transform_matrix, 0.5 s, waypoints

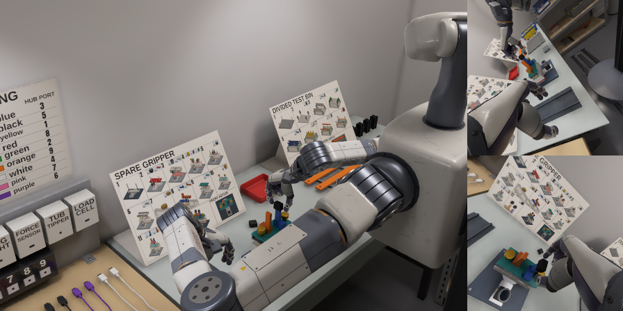R 481 -16 178, 0 0 -100, 100 4 0, 24, tips 15 19 124, 15 74 126, 6 44 72, -10 40 63, -21 40 56. L 415 297 168, 0 0 -100, -8 100 0, 67, tips 15 -6 124, 24 -88 126, 7 -88 126, -10 -40 66, -22 -39 59. Base. Camera -325 947 1059, 63 -60 -50, -69 -72 0
right matrix: -0.044 0.999 0.000 0.481 0.999 0.044 0.000 -0.016 0.000 0.000 -1.000 0.178; gripper: 0.024; thumb: 0.015 0.019 0.124; index: 0.015 0.074 0.126; middle: 0.006 0.044 0.072; ring: -0.010 0.040 0.063; little: -0.021 0.040 0.056
left matrix: -0.996 -0.085 0.000 0.415 -0.085 0.996 -0.001 0.297 0.001 -0.001 -1.000 0.168; gripper: 0.067; thumb: 0.015 -0.006 0.124; index: 0.024 -0.088 0.126; middle: 0.007 -0.088 0.126; ring: -0.010 -0.040 0.066; little: -0.022 -0.039 0.059
base: 0.000 0.000 0.000

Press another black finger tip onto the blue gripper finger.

right matrix: -0.044 0.999 0.001 0.483 0.999 0.044 0.000 -0.017 0.000 0.001 -1.000 0.195; middle: 0.006 0.043 0.074; ring: -0.010 0.040 0.066; little: -0.022 0.040 0.059
left matrix: -0.996 -0.085 -0.001 0.415 -0.085 0.996 -0.001 0.297 0.001 -0.001 -1.000 0.168; index: 0.024 -0.088 0.125; middle: 0.007 -0.089 0.126
